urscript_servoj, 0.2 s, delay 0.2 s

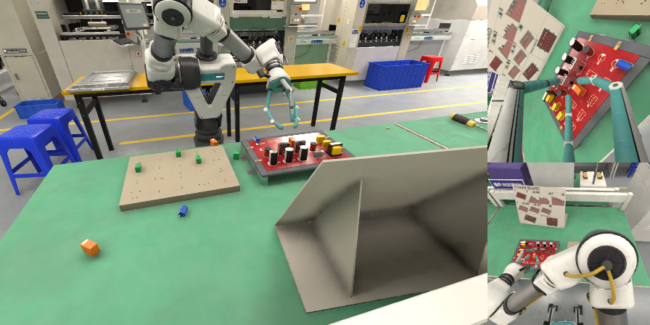R joints 152 -5 -101 127 77 -91 -44, 557 182 88, 79 -6 -61, -61 3 -79, 39, tips 0 -26 199, 23 13 200, -23 13 200. Torso joints 111. Base. Camera 1219 -184 398, -81 26 -53, 30 95 0
servoj([2.6486, -0.0948, -1.7664, 2.2130, 1.3494, -1.5899, -0.7705])
rq_move(197)
set_thumb([0.000, -0.026, 0.199])
set_index([0.023, 0.013, 0.200])
set_middle([-0.023, 0.013, 0.200])
set_torso([0.111])
set_base([0.000, 0.000, 0.0000])

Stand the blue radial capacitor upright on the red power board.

servoj([2.6447, -0.1023, -1.7703, 2.2008, 1.3478, -1.5871, -0.7762])
set_base([-0.059, -0.072, 0.0005])
